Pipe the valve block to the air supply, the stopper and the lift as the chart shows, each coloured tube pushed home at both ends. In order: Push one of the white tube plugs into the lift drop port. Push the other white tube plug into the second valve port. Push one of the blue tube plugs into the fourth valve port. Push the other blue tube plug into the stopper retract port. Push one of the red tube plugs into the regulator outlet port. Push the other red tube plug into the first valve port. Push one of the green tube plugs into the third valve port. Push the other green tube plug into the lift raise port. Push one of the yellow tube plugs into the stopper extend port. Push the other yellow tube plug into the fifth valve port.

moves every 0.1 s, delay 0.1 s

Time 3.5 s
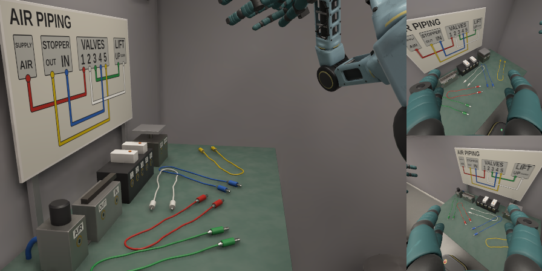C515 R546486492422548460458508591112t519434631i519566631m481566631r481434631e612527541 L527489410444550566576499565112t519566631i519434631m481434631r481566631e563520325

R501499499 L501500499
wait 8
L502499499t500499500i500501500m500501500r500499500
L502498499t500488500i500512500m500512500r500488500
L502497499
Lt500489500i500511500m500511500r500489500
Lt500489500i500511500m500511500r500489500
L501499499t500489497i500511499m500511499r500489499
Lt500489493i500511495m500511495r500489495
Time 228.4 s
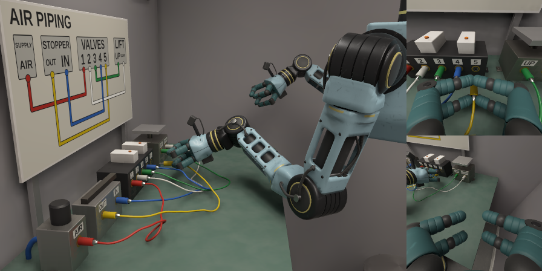C515 R548554566420557482478500598022t519481609i519519609m481519609r481481609e649560541 L478583491409541512513500599000t519504609i519494610m481490610r481509610e562578418

L496499500500502500500t500488490i500518483m500519484r500481483e493499497
L492499501500504500500t500487488i500519480m500520481r500480480
L490498502500506500500i500520480m500521481
L489499502500506500500t500487488
L490498501
L491499501
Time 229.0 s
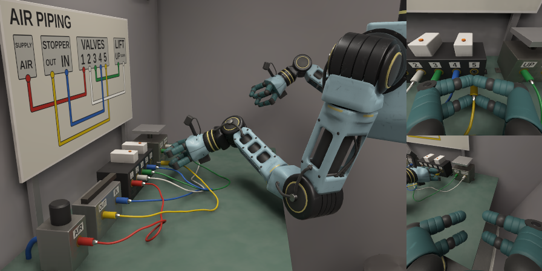C515 R548554566420557482478500598022t519481609i519519609m481519609r481481609e649560541 L475583492410541517518500598000t519504609i519494610m481490610r481509610e558577416

L493499500m500521480
L494500500
L494500500
L494499500
L494499500
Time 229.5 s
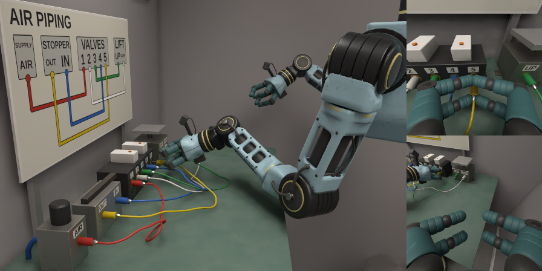C515 R548554566420557482478500598022t519481609i519519609m481519609r481481609e649560541 L472583493410541518520500598000t519504609i519494610m481490610r481509610e557577417

L493499500
L493500500r500479480
L492500500
L491500500
L490501500
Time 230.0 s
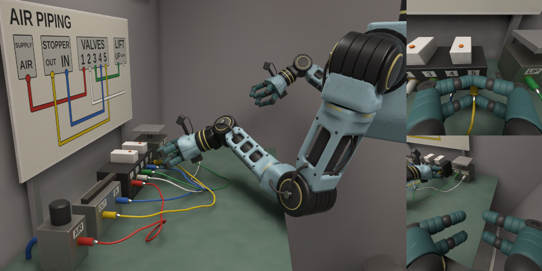C515 R548554566420557482478500598022t519481609i519519609m481519609r481481609e649560541 L470583493410541518520500598000t519504609i519494610m481490610r481509610e555576418

L490501500
L488501500
L488502500
Lm500520481
L496501499
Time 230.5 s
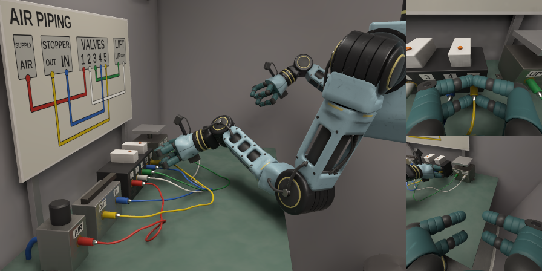C515 R548554566420557482478500598022t519481609i519519609m481519609r481481609e649560541 L468583494411541518520500598000t519504609i519494610m481490610r481510610e554576418

L501499499
L503499498
L504498498
hold
hold
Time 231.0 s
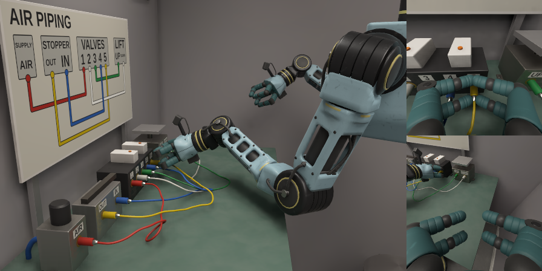C515 R547554566420557482478500598022t519481609i519519609m481519609r481481609e649560541 L468583493410541518520500598000t519504609i519494610m481490610r481509611e555576418

hold
Lm500521480
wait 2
L501499499t500489490i500517483m500518482r500481481
L499499499t500499495i500506491m500508490r500491489
Lt500511500i500492498m500495497r500504497
Lt500515501i500487500m500490499r500509498
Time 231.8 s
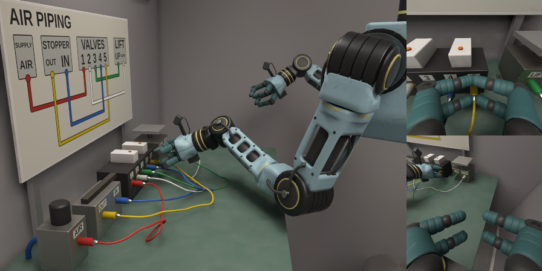C515 R548554566420557482478500598022t519481609i519519609m481519609r481481609e649560541 L468583493410540518520500598000t519505608i519494608m481490610r481510610e555576418

L500499499t500512502m500489500r500511500
L502498499t500507501m500492501r500508501
L509492498r500503500
L518483495500500499500i500498500
L527473492500500498500e509503496
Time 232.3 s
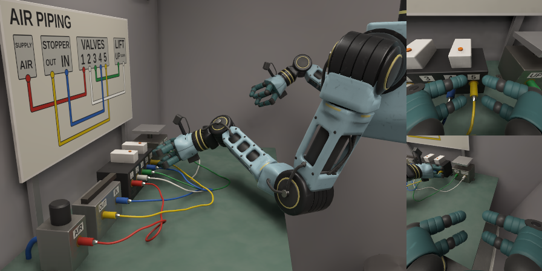C515 R548554566420557482478500598022t519481609i519519609m481519609r481481609e649560541 L469582493410541518520500598021t519519609i519482609m481480609r481519609e555576418

L533464489500500496500m500501500
L538458484499500492500
L541455480498500487500
L542457476497500486500
L541461475497500487500e510499512
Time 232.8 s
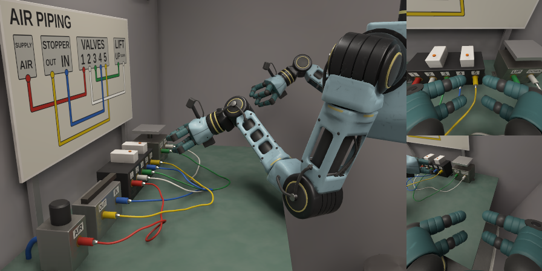C515 R548554566420557482478500598022t519481609i519519609m481519609r481481609e649560541 L483568488414549518520499598022t519519609i519481609m481481609r481519609e561577419

L539469475498500491500e509500506
L535477477e509501501
L530484480499499497500e509502498
L524488484
L516492489
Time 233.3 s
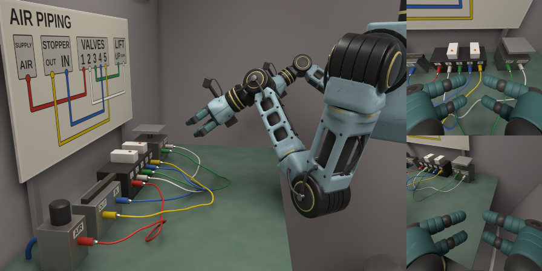C515 R548554566420557482478500598022t519481609i519519609m481519609r481481609e649560541 L496558480420557517521499598022t519519609i519481609m481481609r481519609e565578419

hold
hold
hold
hold
hold
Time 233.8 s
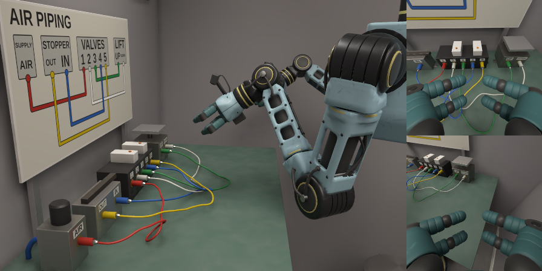C515 R548554566420557482478500598022t519481609i519519609m481519609r481481609e649560541 L499557478420557516520500598022t519519609i519481609m481481609r481519609e566578419

hold
hold
L500500498
hold
hold
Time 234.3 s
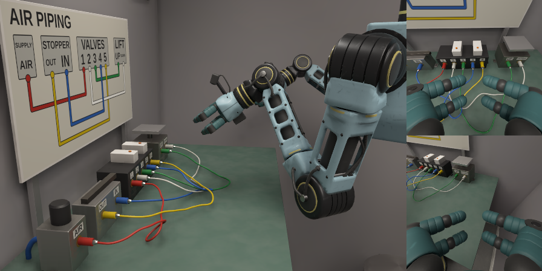C515 R548554566420557482478500598022t519481609i519519609m481519609r481481609e649560541 L499557478420557516520500598022t519519609i519481609m481481609r481519609e566578419

L500500499
done
